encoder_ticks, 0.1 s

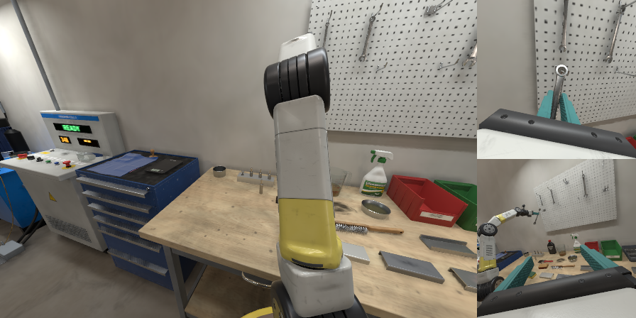R joints -67 -38 -82 102 41 78 86, 454 -269 439, 34 94 -7, 94 -34 -2, 110. L joints 71 12 33 58 11 29 145, 592 676 627, 84 51 -19, 48 -86 -17, 19. Camera -95 83 540, 42 83 -37, 89 -45 0
1288,1621,1115,3208,2513,2941,3024,110,2853,2187,2425,2710,2173,2375,3703,19

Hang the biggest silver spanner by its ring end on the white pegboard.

1287,1621,1115,3207,2513,2941,3024,110,2826,2201,2411,2686,2146,2383,3723,0
